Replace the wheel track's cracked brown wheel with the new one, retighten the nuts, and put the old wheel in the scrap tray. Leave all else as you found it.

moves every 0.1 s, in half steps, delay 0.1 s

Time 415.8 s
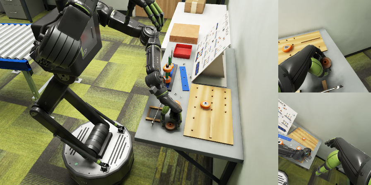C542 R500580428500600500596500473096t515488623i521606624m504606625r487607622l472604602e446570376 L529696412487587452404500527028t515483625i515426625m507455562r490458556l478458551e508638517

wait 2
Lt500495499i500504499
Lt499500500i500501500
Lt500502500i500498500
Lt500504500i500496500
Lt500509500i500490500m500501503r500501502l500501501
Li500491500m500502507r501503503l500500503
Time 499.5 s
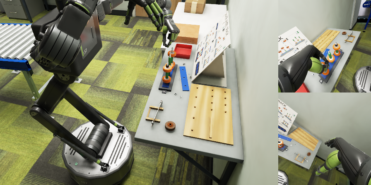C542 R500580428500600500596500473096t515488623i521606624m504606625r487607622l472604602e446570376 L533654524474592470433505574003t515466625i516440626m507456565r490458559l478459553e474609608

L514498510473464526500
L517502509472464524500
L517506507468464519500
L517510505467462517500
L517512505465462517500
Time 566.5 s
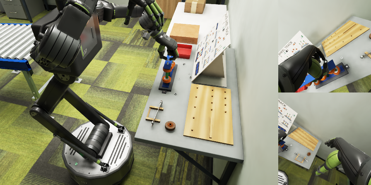C542 R500580428500600500596500473096t515488623i521606624m504606625r487607622l472604602e445570376 L531655485504600499404504527003t518467606i518442608m507456568r490459560l479460554e508624568

L503528517
L501518508
hold
hold
hold
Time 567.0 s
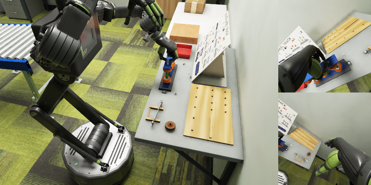C542 R500580428500600500596500473096t515488623i521606624m504606625r487607622l472604602e445570376 L532661490504600499404504527003t518467606i518442608m507456568r490459560l479460554e505626574

hold
hold
hold
L498498498
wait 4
L498502500
L498504502e500496502
L496502501
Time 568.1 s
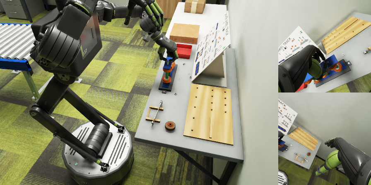C542 R500580428500600500596500473096t515488623i521606624m504606625r487607622l472604602e445570376 L532661490504600499404504527003t518467606i518442608m507456568r490459560l479460554e505627573

L496500501
L496502499
L498502500
L498502500
L498504500
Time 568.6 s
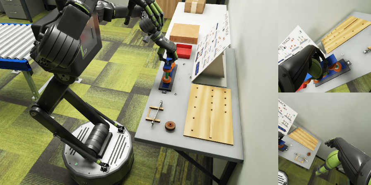C542 R500580428500600500596500473096t515488623i521606624m504606625r487607622l472604602e445570376 L531662490504600499404504527003t518467606i518442608m507456568r490459560l479460554e505626573

hold
L498498500
hold
hold
hold
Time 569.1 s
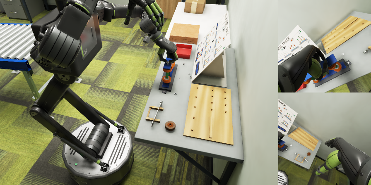C542 R500580428500600500596500473096t515488623i521606624m504606625r487607622l472604602e445570376 L531662490504600499404504527003t518467606i518442608m507456568r490459560l479460554e505627573

hold
hold
hold
L496498499
hold
L496500499
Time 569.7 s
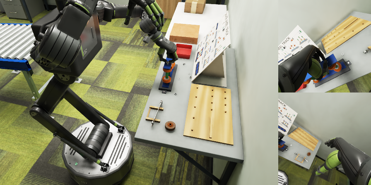C542 R500580428500600500596500473096t515488623i521606624m504606625r487607622l472604602e445570376 L531662490504600499404504527003t518467606i518442608m507456568r490459560l479460554e505627573

hold
L498502500
L498504500t500498499m500500499
Lr500499500
L498500502m500500498r500499499l500500499
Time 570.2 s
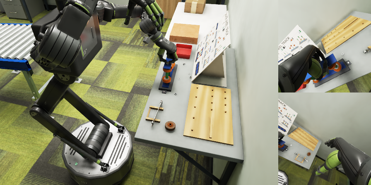C542 R500580428500600500596500473096t515488623i521606624m504606625r487607622l472604602e445570376 L531663490504600499404504527003t518467606i518442608m507456568r490459560l479460554e505627573

L498502500
L498502500
hold
hold
Lt500499499i501502499
Lt500499500i500501500
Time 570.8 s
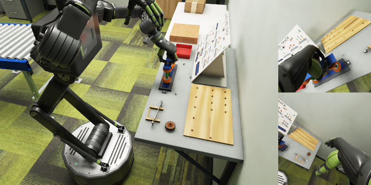C542 R500580428500600500596500473096t515488623i521606624m504606625r487607622l472604602e445570376 L531664490504600499404504527003t518467606i518442608m507456566r490458559l478460553e505627574

Lt500502500i500498500
Lt500505501i499496500
Lt500507501i499492500m500500502r500500502l500500501
Lt500504500m500500505r500502503l501502503
Lm500500506r500502503
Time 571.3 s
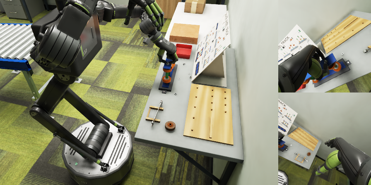C542 R500580428500600500596500473096t515488623i521606624m504606625r487607622l472604602e445570376 L531664490504600499404504527009t517471607i518437608m507456566r490458559l478460553e505627574

Lm500500505r500502503l501502503
Lm500500503r500500502l500500502
Lr500500502
L498492500m500500501r500500502l500500501
L496482499l500500502
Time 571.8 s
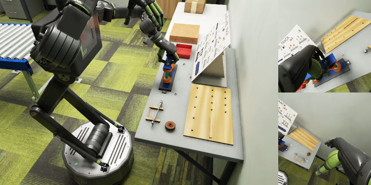C542 R500580428500600500596500473096t515488623i521606624m504606625r487607622l472604602e445570376 L531664490504600499404504527012t518472606i517433608m507457573r491460564l479461558e505627574

L496472499r500500502
L498468500r500499501
L498474502
L500484502l500499500
hold
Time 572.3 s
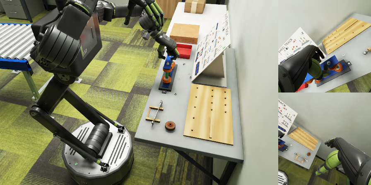C542 R500580428500600500596500473096t515488623i521606624m504606625r487607622l472604602e445570376 L531658490504600499404504527012t518472606i517433608m507457574r491460566l479462559e506625573

L498498500
hold
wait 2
L514496510497534504500t500501500i500499500
L529492519493568505500
L537488524491578507500
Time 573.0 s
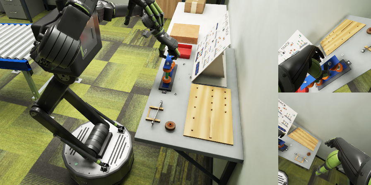C542 R500580428500600500596500473096t515488623i521606624m504606625r487607622l472604602e445570376 L533657491502600498410502543013t518473606i517433608m507457574r491460566l478461559e504624576

L535488524489578506500
L533490520489576508500
L534494516490576509500
L534500516494576511500
L532506517496578513500
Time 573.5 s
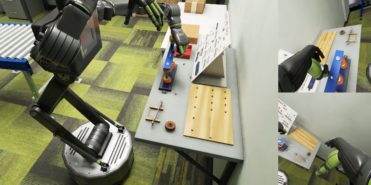C542 R500580428500600500596500473096t515488623i521606624m504606625r487607622l472604602e445570376 L542656496489599493460502591014t518473606i517432608m507457574r491460566l478461559e499623585

L530508517498580514500
L529510519498582514500
L526518516498574512500
L520530511500562510500
L511544506501538506500
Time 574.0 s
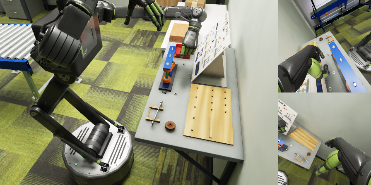C542 R500580428500600500596500473096t515488623i521606624m504606625r487607622l472604602e445570376 L550660501474597503528505596014t518473606i517432608m507457574r491460566l478461559e510625564

L504558503502516502500
L498568502e498520486
L496570501
L498548502
L498520500
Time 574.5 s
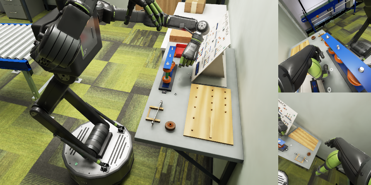C542 R500580428500600500596500473096t515488623i521606624m504606625r487607622l472604602e445570376 L551677502473596507540505592014t518473606i517432608m507457574r491460566l478461559e512629554

L498500500
hold
hold
hold
Le502492498
Le504480503
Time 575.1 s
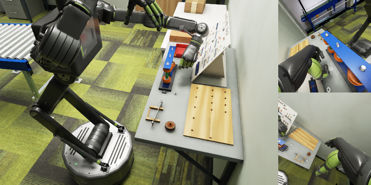C542 R500580428500600500596500473096t515488623i521606624m504606625r487607622l472604602e445570376 L551678501473596507540505592014t518473606i517432608m507457574r491460566l478461559e511630553

Le506472503
Le506472501
Le507474497
Le505476497
Le507474493
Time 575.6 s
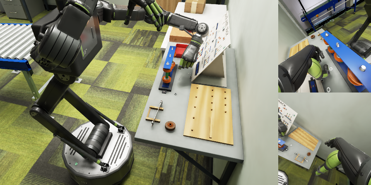C542 R500580428500600500596500473096t515488623i521606624m504606625r487607622l472604602e445570376 L551678501473596507540504592014t518473606i517432608m507457574r491460566l478461559e513624554

Le505474495
hold
hold
hold
hold
L498520502
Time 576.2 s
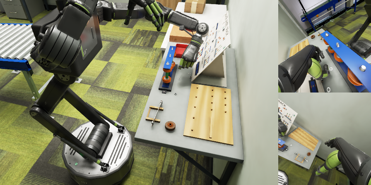C542 R500580428500600500596500473096t515488623i521606624m504606625r487607622l472604602e445570376 L551678501473596507539505592014t518473606i517432608m507457574r491460566l478461559e513619554

L498542502
L496550501
L498546502
L498546502
L498544500
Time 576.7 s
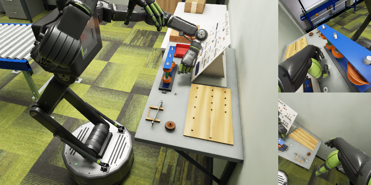C542 R500580428500600500596500473096t515488623i521606624m504606625r487607622l472604602e445570376 L551688502473596507539505592014t518473606i517432608m507457574r491460566l478461559e513625552

L498526500
hold
hold
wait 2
L498500502
L496506501e504498490
